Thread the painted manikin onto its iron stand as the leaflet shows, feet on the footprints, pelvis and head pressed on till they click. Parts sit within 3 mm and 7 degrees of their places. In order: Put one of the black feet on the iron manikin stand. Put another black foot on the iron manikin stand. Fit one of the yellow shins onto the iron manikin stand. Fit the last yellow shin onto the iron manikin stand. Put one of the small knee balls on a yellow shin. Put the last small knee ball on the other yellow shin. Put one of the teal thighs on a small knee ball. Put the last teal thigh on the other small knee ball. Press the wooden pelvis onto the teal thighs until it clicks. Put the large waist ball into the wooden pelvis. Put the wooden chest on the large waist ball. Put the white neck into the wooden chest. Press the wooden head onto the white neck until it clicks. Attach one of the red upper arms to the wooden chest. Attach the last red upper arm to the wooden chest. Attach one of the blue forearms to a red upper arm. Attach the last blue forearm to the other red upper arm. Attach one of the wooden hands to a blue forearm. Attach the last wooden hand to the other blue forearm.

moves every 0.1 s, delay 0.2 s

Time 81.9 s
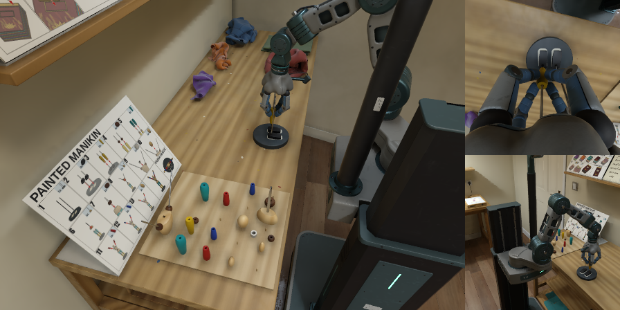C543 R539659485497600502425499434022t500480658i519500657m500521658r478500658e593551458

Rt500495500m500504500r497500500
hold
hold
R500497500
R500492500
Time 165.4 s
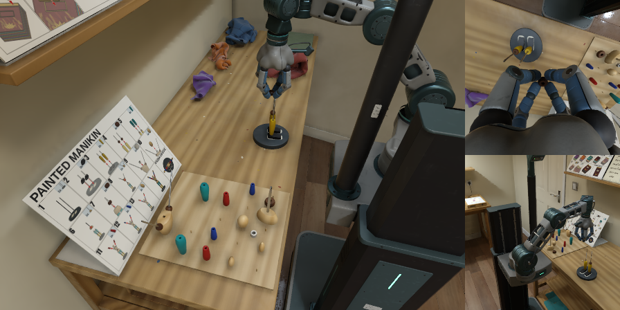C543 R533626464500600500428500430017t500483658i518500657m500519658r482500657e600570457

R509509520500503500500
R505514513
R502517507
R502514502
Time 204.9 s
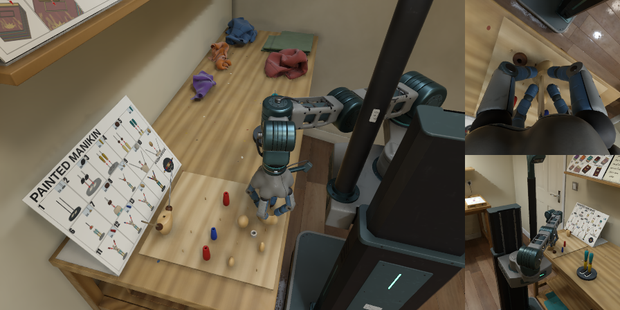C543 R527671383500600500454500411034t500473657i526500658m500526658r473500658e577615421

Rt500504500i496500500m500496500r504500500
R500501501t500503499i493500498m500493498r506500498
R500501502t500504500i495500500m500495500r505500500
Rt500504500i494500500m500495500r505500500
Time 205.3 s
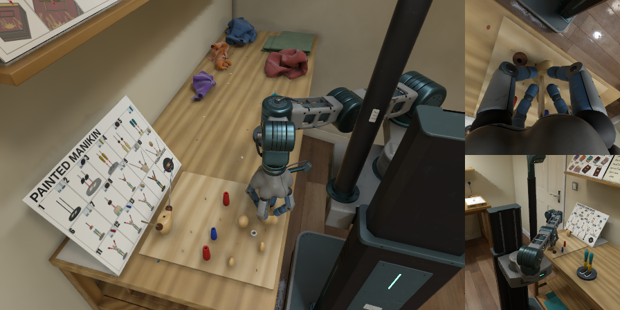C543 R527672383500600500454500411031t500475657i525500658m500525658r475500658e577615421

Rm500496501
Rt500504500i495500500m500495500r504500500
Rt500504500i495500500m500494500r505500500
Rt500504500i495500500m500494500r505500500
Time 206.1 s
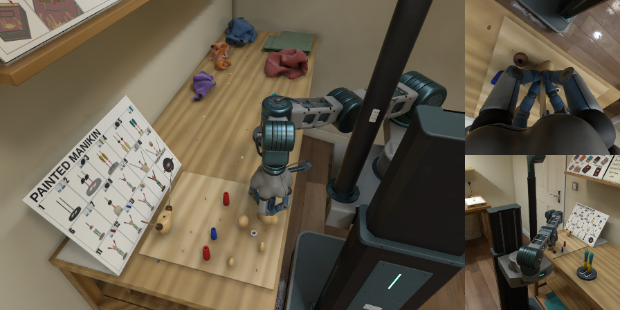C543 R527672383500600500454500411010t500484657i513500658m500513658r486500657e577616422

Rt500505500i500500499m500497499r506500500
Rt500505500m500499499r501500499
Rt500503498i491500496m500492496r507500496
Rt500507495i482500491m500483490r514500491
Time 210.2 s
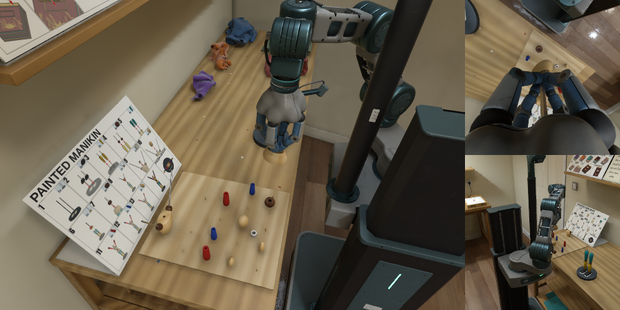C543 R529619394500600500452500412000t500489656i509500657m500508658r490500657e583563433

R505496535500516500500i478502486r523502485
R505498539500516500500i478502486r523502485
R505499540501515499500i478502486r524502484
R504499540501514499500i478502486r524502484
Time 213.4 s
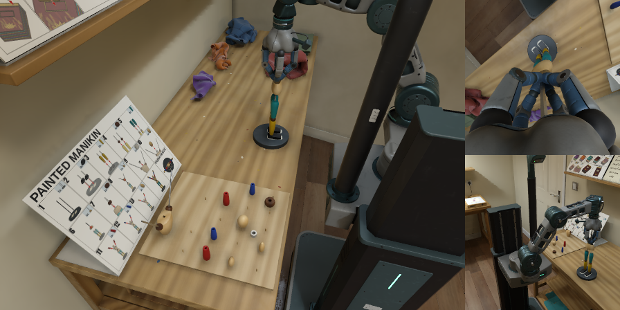C543 R538621480500600500400500506000t500489656i509500657m500508658r490500657e604565463

R502502500499501503500i478503486r523503485
Ri478503486r523503485
R501502499500500502500i478503486r523503485
R500502500500500502500i478503486r523503485
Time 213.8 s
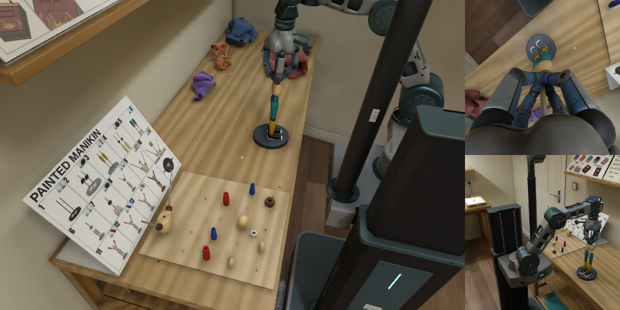C543 R538622480497600500400497507000t500489656i509500657m500508658r490500657e605566463

R501502500500501502500i478503486r523503485
Ri478503486r523503485
R501500500i478503486r523503485
Ri478503486r523503485
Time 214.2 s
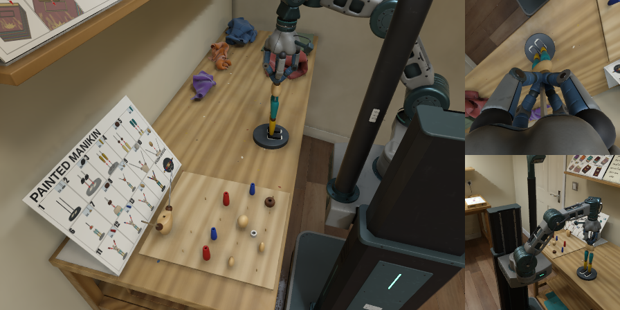C543 R538623479494600500400495508000t500489656i509500657m500508658r490500657e607568462

Ri478503486r523503485
R500500500i478503486r523503485
R499501500i478503486r523503485
R499502501i478503486r523503485
R499503501i478503486r523503485
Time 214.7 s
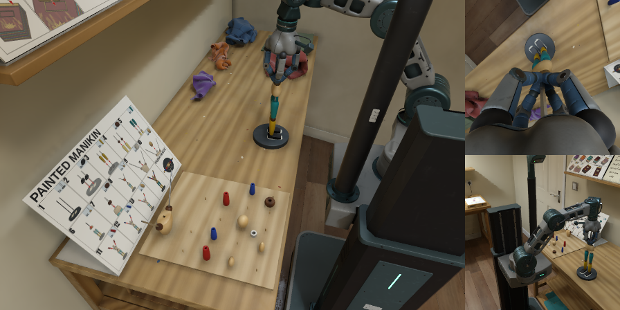C543 R539623480494600500400494508000t500489656i509500657m500508658r490500657e607568462

R500504500i478503486r523503485
R500504500i478503486r523503485
R500505499i478503486r523503485
R500504500i478503486r523503485
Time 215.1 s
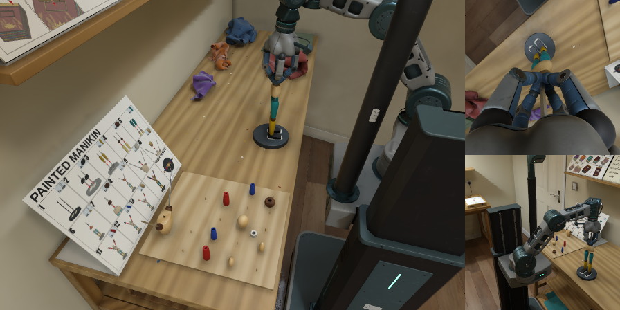C543 R538624480495600500400495508000t500489656i509500657m500508658r490500657e607569463

R501503499i478503486r523503485
Ri478503486r523503485
R500500500i478503486r523503485
Ri478503486r523503485
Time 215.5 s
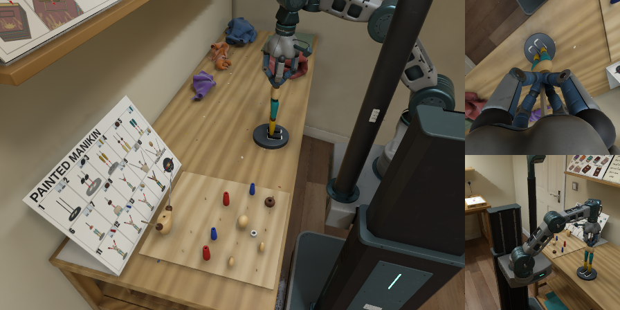C543 R538626480495600500400495508000t500489656i509500657m500508658r490500657e607571463

Ri478503486r523503485
R500500500i478503486r523503485
R500501500i478503486r523503485
R501503500i478503486r523503485
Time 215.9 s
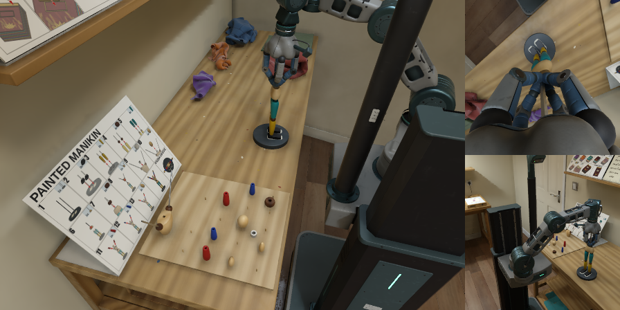C543 R538626480494600500400495508000t500489656i509500657m500508658r490500657e607571463

R500503500i478503486r523503485
R500503500i478503486r523503485
R499503500i478503486r523503485
R500504500i478503486r523503485
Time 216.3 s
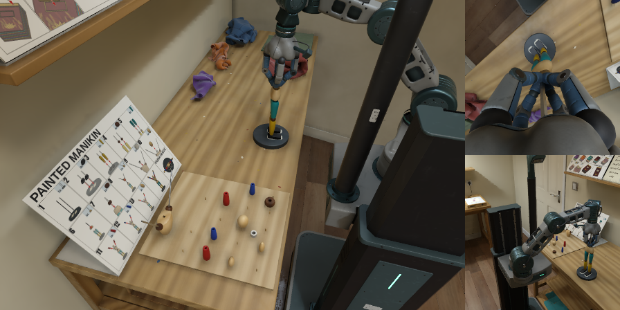C543 R538627480494600500400495508000t500489656i509500657m500508658r490500657e607572463

R501503500i478503486r523503485
R501503500i478503486r523503485
R500503500i478503486r523503485
R500503500i478503486r523503485
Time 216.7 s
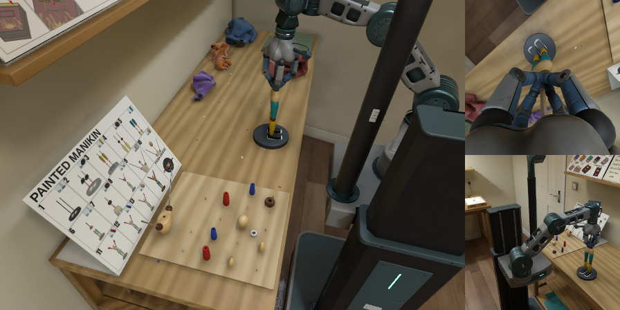C543 R538628480494600500400494508000t500489656i509500657m500508658r490500657e606574463

R500503500i478503486r523503485
Ri478503486r523503485
Ri478503486r523503485
Ri478503486r523503485
Ri478503486r523503485
R500504500i478503486m500475483r523503485
Ri478503486r523503485
R500505499i478503486r523503485
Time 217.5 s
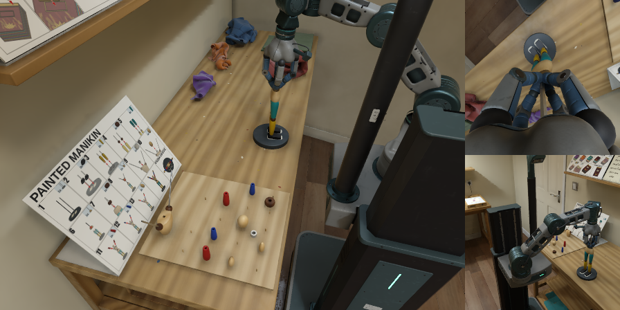C543 R538629480494600500400494508000t500489656i509500657m500508658r490500657e607574463

R500506500i478504486r523503485
R500507500i478504486r523503485
R500508500i478504486r523503485
Ri478504486r523503485
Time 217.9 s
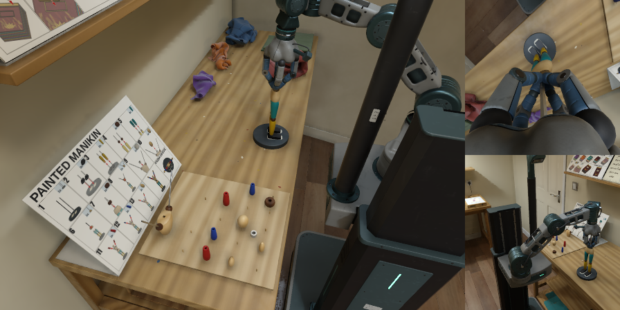C543 R538629480494600500400494508000t500489656i509500657m500508658r490500657e607575463

Rt500513492i477500485m500477485r522500486
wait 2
R500506500
R500505500
R500503500
R500501500
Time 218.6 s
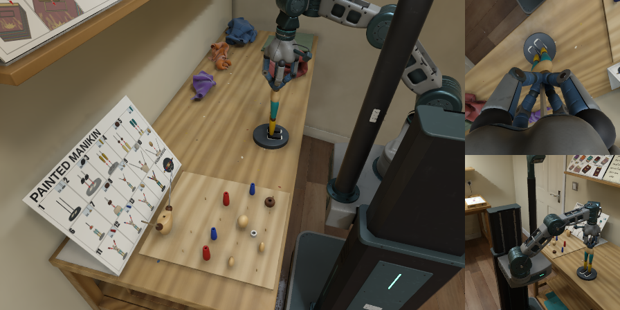C543 R538629480494600500400494507000t500490656i509500657m500508658r490500657e607575462

R500500500
R500499500
hold
R500499500
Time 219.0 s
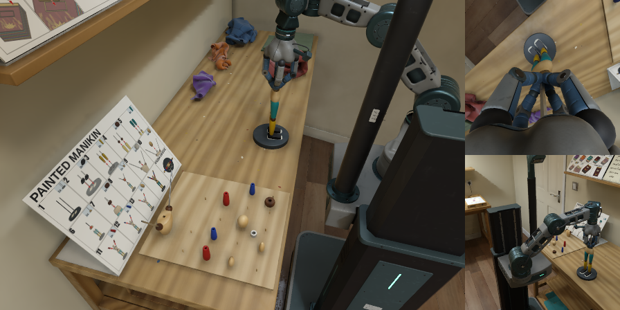C543 R538629480494600500400494508000t500489656i509500657m500508658r490500657e607574463

hold
Rt500512494
Rt500509495i482500489m500482489r517500490
Rt500503499i494500497m500494497r506500497
R501500500t500499500i501500500m500501500r499500500
Rt500497500i503500500m500503500r497500500
Rt500495499i505500499m500505499r495500499
Rt500483500i518500499m500519498r484500499
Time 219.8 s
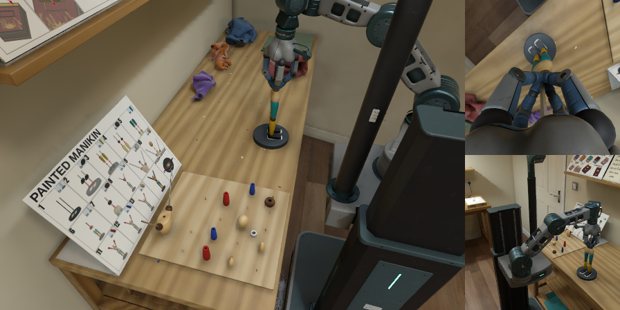C543 R538629480494600500400494508003t500488657i510500658m500510658r488500658e607574463

Rt500487501i516500500m500518499
Rt500491501i512500500m500512500r489500500
R500499500i504500500
R500494500e499495501
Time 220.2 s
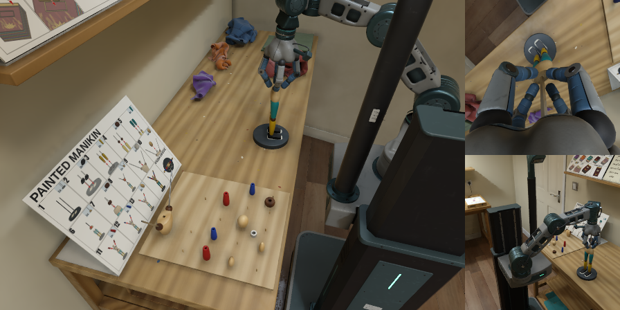C543 R538629480494600500400494508033t500474657i525500657m500525657r475500657e607574463

R500487500e499487501
R500482500e499482501
R500484499t500500501r500500501e500484500
R500490500e500490500
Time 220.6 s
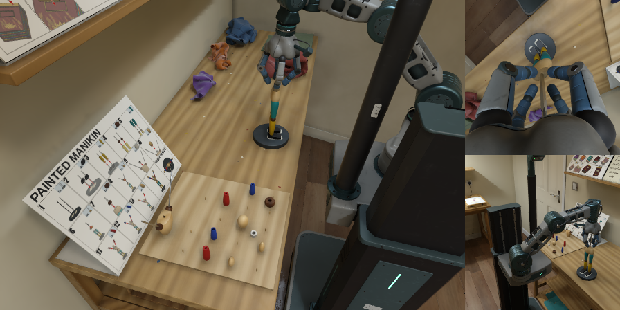C543 R538625480494600500400494508035t500474657i527500657m500527657r473500657e606571463

hold
Rr501500500
hold
hold
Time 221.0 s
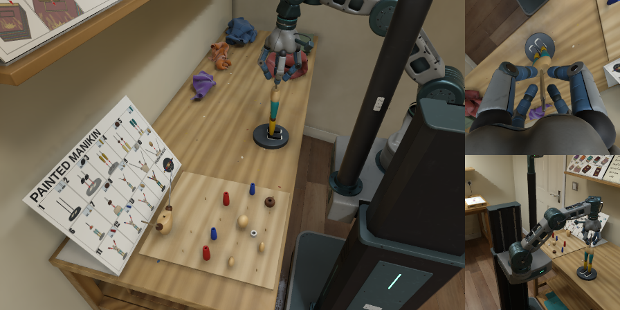C543 R538621480494600500400495508035t500473658i527500657m500527657r473500658e606567463

R500500500500498500500
R500499500500496500500t500499500i501500500m500501500r499500500
R500498500500494500500
R500497500500492500500t500498500i502500500m500502500r498500500
R500497500500491499500t500498500i502500500r498500500
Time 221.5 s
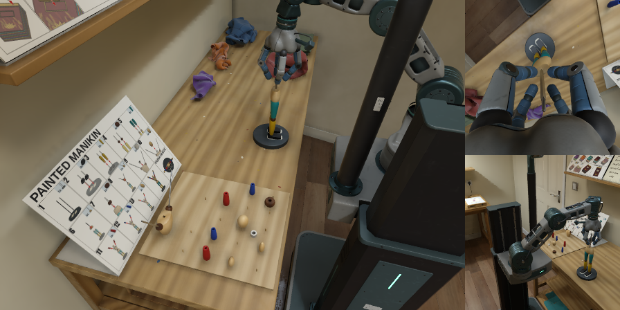C543 R538621480494600500400494504035t500473658i527500657m500527657r473500658e606567463

R501496500500490499500t500497500i503500500m500502500r497500500
R500495499501490499500m500502500
R500495499501490499500t500498500i503500500m500503500r497500500
R500495500500490499500m500502500
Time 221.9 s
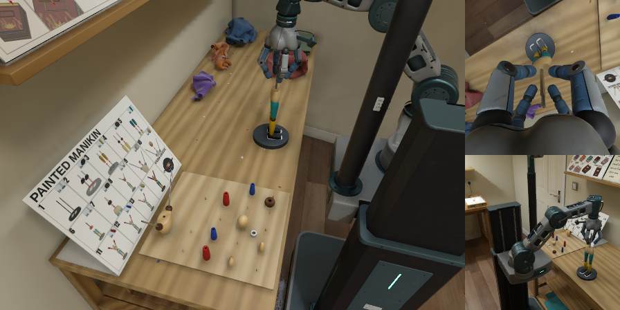C543 R539619480496600499401496488040t500470658i530500657m500529657r470500658e605564464

R500496500500490499500t500498500i502500500m500503500r498500500
R500497500500490499500
R501496499501489499500t500497500i502500500m500502500r498500500
R501496500501489500500
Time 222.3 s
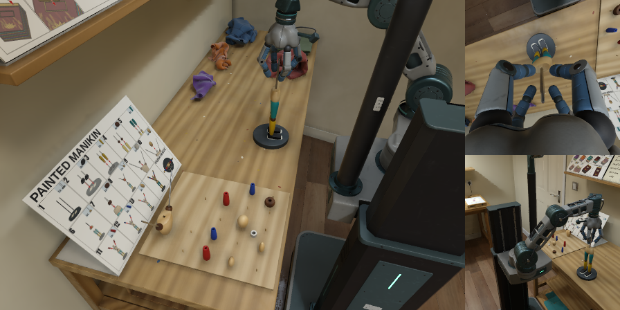C543 R539617480497600499404497473045t500468658i532500657m500532658r468500658e604562465

R501495500500490500500t500498500i503500500m500502500r497500500
R500495500500491499500i502500500
R499496500500491499500t500498500i502500500m500502500
R499497500500491499500
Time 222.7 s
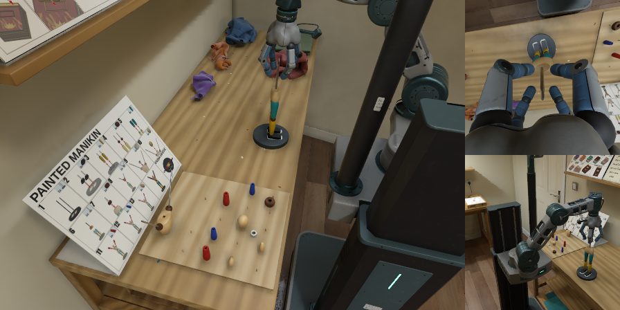C543 R539616480497600499408497461049t500466658i534500657m500534658r466500658e604561465

R500497500500492499500t500498500i502500500m500502500r498500500
R500497500501492499500
R500497499501493499500t500498500i502500500m500502500r498500500
R500497498500493500500
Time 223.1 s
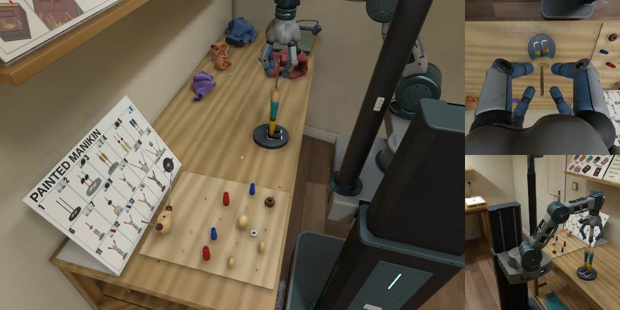C543 R539614480499600499414499449053t500464658i536500658m500536658r464500658e603558465

R500497498500493500500i502500500m500502500r498500500
R500497498500492499500
R500497497501493499500i501500500r500500499
R499497492501495500500
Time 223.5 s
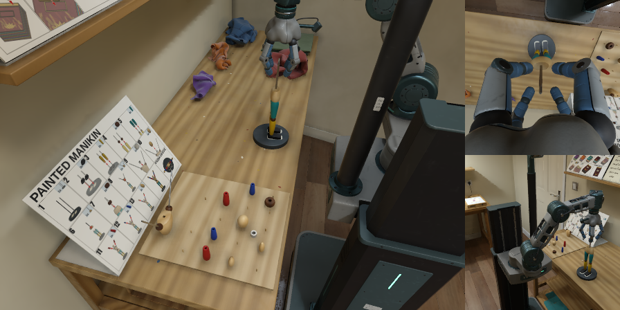C543 R539613479499600500420499440056t500462658i538500658m500537658r462500658e602557465

R499497484500497500500t500502499i499500499m500498499r502500499
R498498475i498500500m500498500r501500500
R496499467t500501500i499500500m500499500r500500501
R497500462t500503499i495500499m500495499r504500499
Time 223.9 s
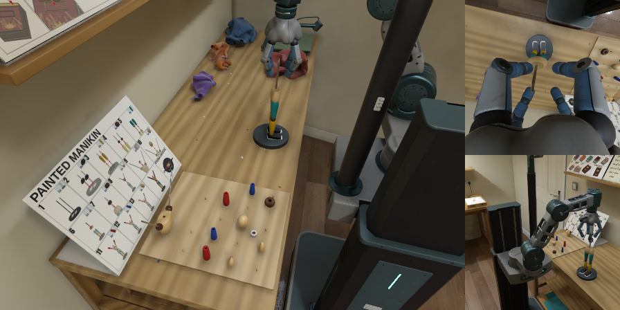C543 R538612474500600500424500435056t500463657i538500657m500537657r463500657e602556463

R498500460t500502500i497500500m500497500r503500500
R498501465t500503499i495500499m500495499r505500499
R499502472t500499500i501500500m500501500r499500500
R500502481t500503500i495500499m500495499r505500499
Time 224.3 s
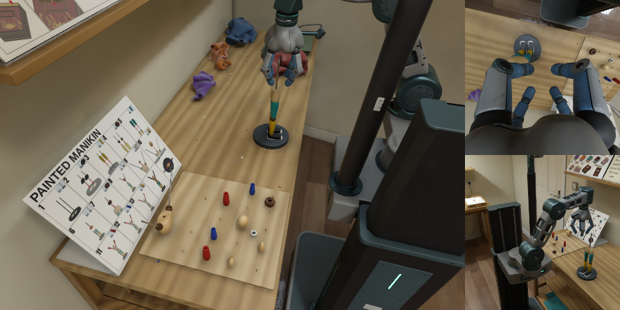C543 R537612458500600501424500435049t500466657i534500657m500534657r466500657e602556457

R501501488t500498501i501500501m500501501r499500501
R500500495t500503500i495500499m500495499r505500499
Rt500499501i502500501m500502501r498500501
R500500500
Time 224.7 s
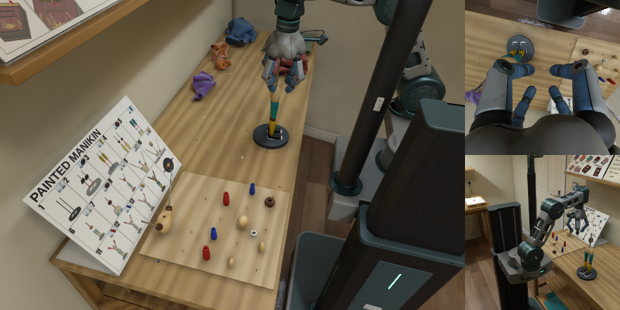C543 R537612451500600501424500435047t500466657i532500657m500532657r468500657e602557454

Rt500499500
hold
R499502496499500499500
R495507484497501499500
R489515469494502498500
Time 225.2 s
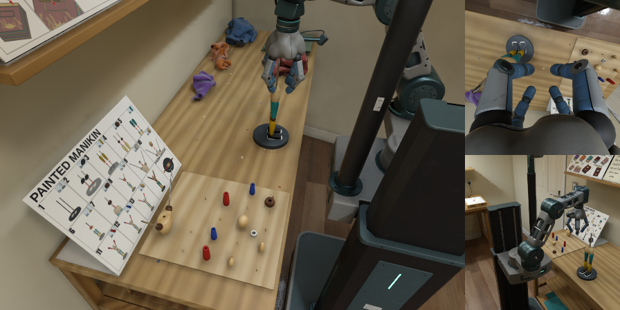C543 R537612451500600500424500435048t500466657i533500657m500533658r467500657e602556454

R485522454491504497500
R482529442490506496500e480495487
R483536435491507495500e478494482
R486541433493508495500e477494480
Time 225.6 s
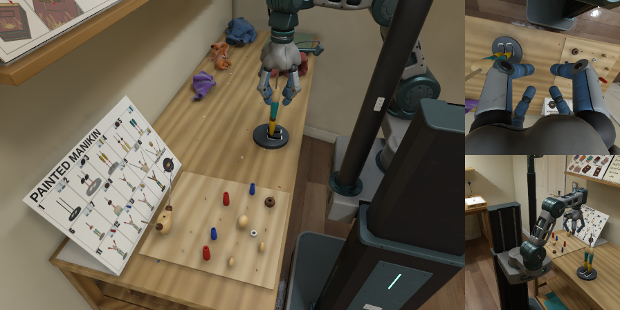C543 R533618439503600492422497437048t500466657i533500657m500533658r466500658e597556452

R491546437496509497500e477494475
R496550445500509499500e480495473
R501550456505508500500e483496472
R505546469508506502500e485495472
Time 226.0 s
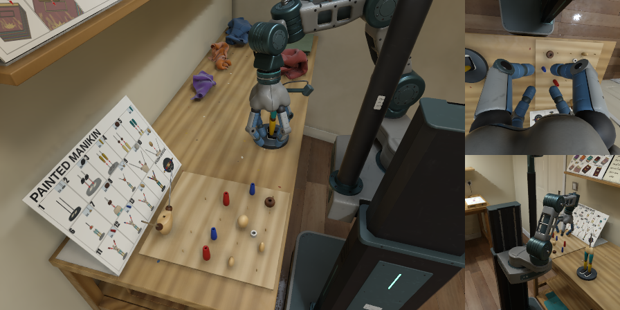C543 R528635411509598481415498447048t500466657i534500657m500533658r466500658e586554443

R507541481509504505500e489495474
R506534491510502506500
R506525497509501505500e494497482
R505516500507500504500
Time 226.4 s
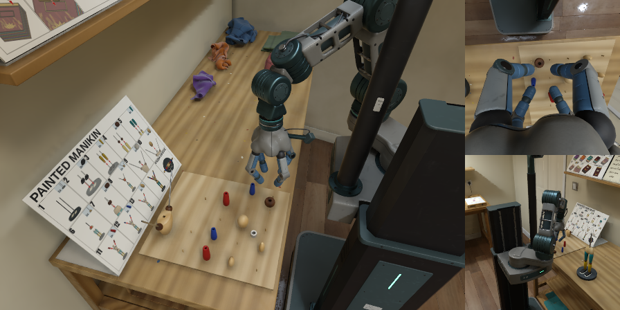C543 R529657397505599491411501455048t500466657i534500657m500533658r466500658e579552429

R502508501504500503500
hold
hold
R500500500
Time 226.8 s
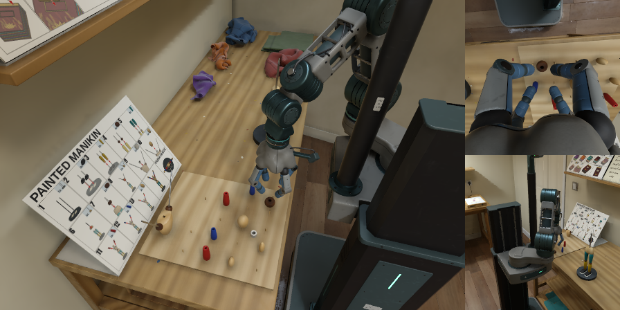C543 R531663397500600500410500456048t500466657i534500657m500533658r466500658e578552426

hold
R500501500t500501500i499500500r501500500
R500504500
R500509500m500498500r502500500
R500516500t500503499i494500498m500493498r507500498
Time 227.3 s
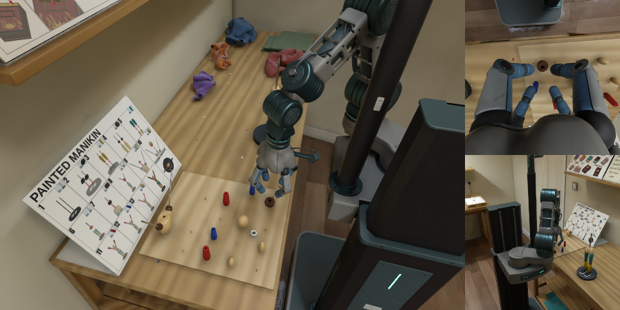C543 R531663397500600500410500456048t500466657i534500657m500533658r466500658e578552426

R500521500t500500501i499500500m500499500r501500500
R500521499t500503499i494500498m500495498r505500498
R500519499t500499500i501500500m500501500r499500500
R500516499t500504498i494500498m500494498r506500498
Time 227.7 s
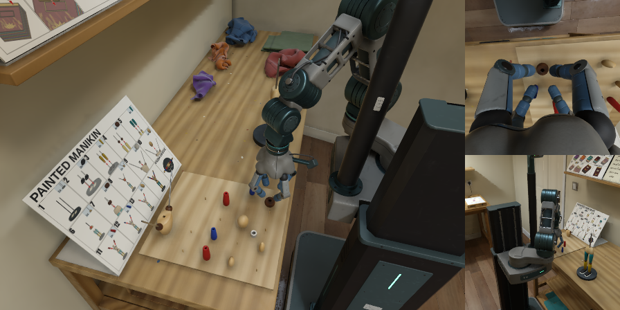C543 R531670397500600500410500456042t500468657i530500657m500530657r471500657e574554424

R500515499t500500501i501500501m500501501r499500501
R500514500t500504499i495500499m500495499r505500499
R501512500t500506498i491500497m500491497r509500497
R501508501t500499501i503500501m500503501r497500501
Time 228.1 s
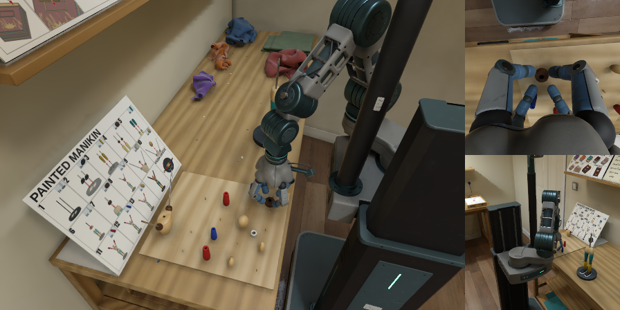C543 R530677396500600500410500456038t500470656i527500656m500527656r473500656e570557421

R500505500
R500503500i508500503r491500503
R500502500r496500501
R500501500i501500501
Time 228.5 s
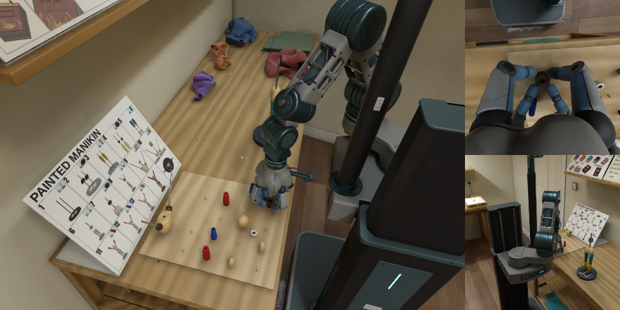C543 R531681397500600500410500456037t500471657i527500656m500527656r474500656e568558420

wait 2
Rt500503499i497500499m500498500r502500500
Rt500506499i494500499m500496500r504500500
Rt500505500i494500500
Rt500504500m500496500r504500500
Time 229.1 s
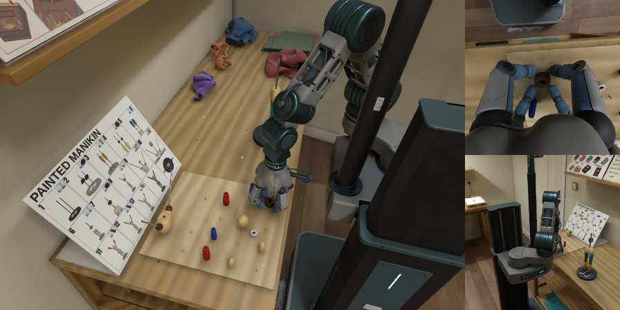C543 R531682397500600500410500456042t500470658i530500658m500530657r470500657e567559419

Rt500504500i496500500m500496500r504500500
Rt500505500i495500500m500496500r504500500
Rt500499500i498500500m500498500r501500500
Rt500500499i498500499m500499499
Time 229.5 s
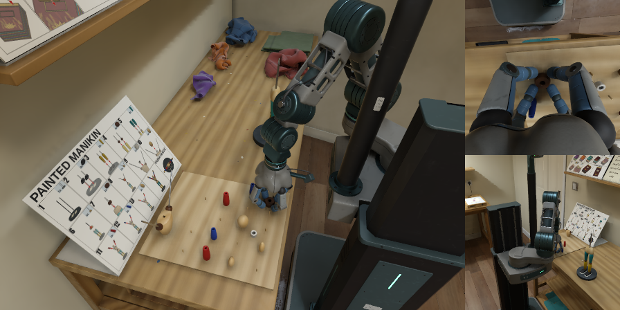C543 R531682396500600500410500456031t500476657i524500658m500525657r475500657e567559419

Rt500500499
hold
Ri499500499
hold
R500498500
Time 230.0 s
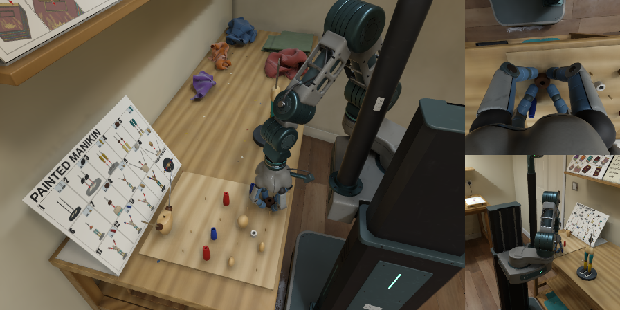C543 R531682396500600500410500456031t500476657i524500657m500525657r474500658e567559419

R501495501
R501492501
R500490501
R500490500
